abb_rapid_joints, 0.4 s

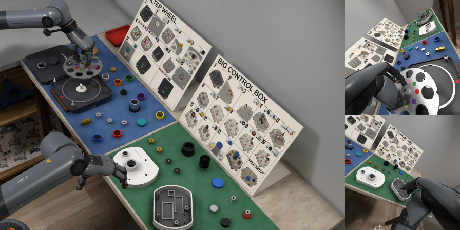R joints 72 121 -59 120 -78 59 -156, 465 -317 1073, 0 0 -100, 100 0 0, 96, tips 17 -13 122, 29 106 123, 6 107 125, -18 107 121. L joints 23 81 -10 110 94 -67 -12, 561 338 969, 0 1 -100, -76 65 0, 11, tips 17 -28 123, 25 -65 124, 6 -45 64, -14 -42 56. Torso joints 581. Base. Camera 291 -1117 2180, 30 64 -71, 93 -35 8
T_ROB_R: MoveAbsJ [72.1,120.7,-59.3,120.4,-77.7,59.1,-155.8], vmax, fine, tool0;
T_ROB_R: g_MoveTo 96.0;
T_ROB_R: Set_thumb [16.8,-12.6,122.0];
T_ROB_R: Set_index [29.1,106.0,123.5];
T_ROB_R: Set_middle [5.6,106.9,124.6];
T_ROB_R: Set_ring [-18.0,106.8,121.1];
T_ROB_L: MoveAbsJ [22.5,80.6,-10.0,110.4,94.1,-67.3,-12.3], vmax, fine, tool0;
T_ROB_L: g_MoveTo 11.0;
T_ROB_L: Set_thumb [16.8,-27.5,123.3];
T_ROB_L: Set_index [25.2,-64.9,124.1];
T_ROB_L: Set_middle [5.6,-45.1,63.6];
T_ROB_L: Set_ring [-13.5,-42.4,56.3];
Set_torso [580.9];
Set_base [0.0,0.0,0.0];

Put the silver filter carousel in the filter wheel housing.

T_ROB_R: MoveAbsJ [72.1,120.8,-59.3,120.5,-77.6,59.0,-155.8], vmax, fine, tool0;
T_ROB_L: MoveAbsJ [21.4,81.2,-10.9,119.5,89.6,-65.1,-1.9], vmax, fine, tool0;
T_ROB_L: g_MoveTo 0.0;
T_ROB_L: Set_thumb [21.4,-47.7,117.2];
T_ROB_L: Set_index [23.2,-46.5,117.3];
T_ROB_L: Set_ring [-13.4,-42.4,56.2];
Set_base [-0.2,0.0,0.0];
